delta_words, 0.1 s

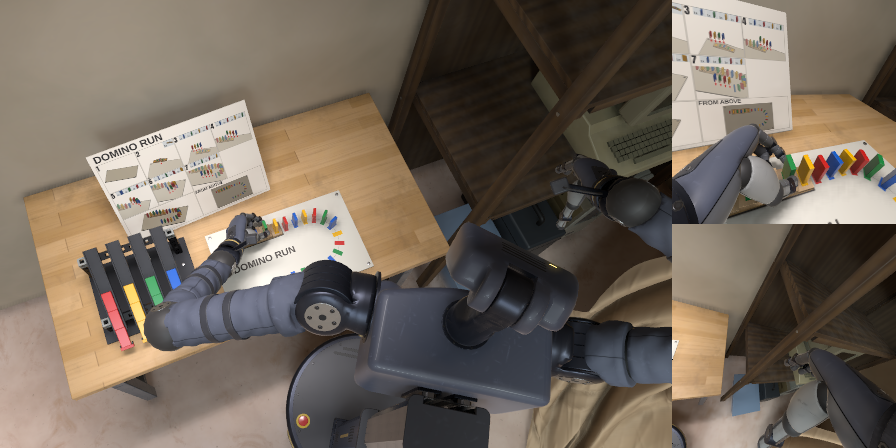R 514 884 446, 0 100 0, 19 0 98, 96, tips 15 -12 123, 21 106 124, 4 106 125, -13 107 122, -28 104 102. L -75 1426 581, 63 72 29, 40 2 -92, 10, tips 17 -29 124, 16 -63 126, 6 -45 63, -10 -43 56, -22 -42 51. Base. Camera 1470, 8 92 39, 100 -9 0

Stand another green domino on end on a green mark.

R right 0t500500500 L down 2 near 1 tipaway 0 close 10t500499500i500501499m500500500r500500500l501500500 B500500500
